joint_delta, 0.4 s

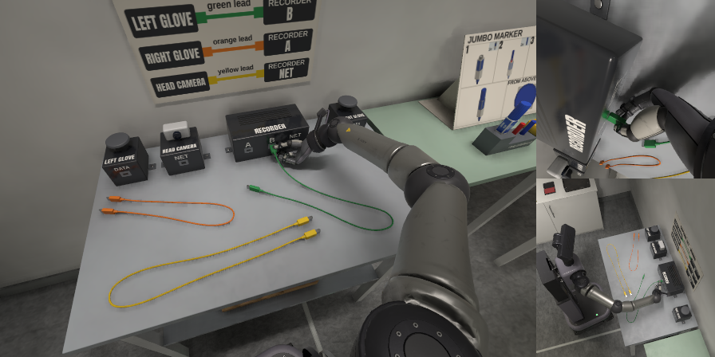R joints 79 63 82 61 146 53 -77, 611 -307 46, 62 78 -6, -8 -1 -100, 9, tips 9 28 104, 19 50 106, 5 51 106, -8 36 47. Torso joints 680. Base. Head -26 50. Camera 121 -37 569, 58 -29 -76, -44 -90 0

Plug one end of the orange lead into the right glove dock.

R553570490615446492550515t502493500i500508499m500507499r500498506
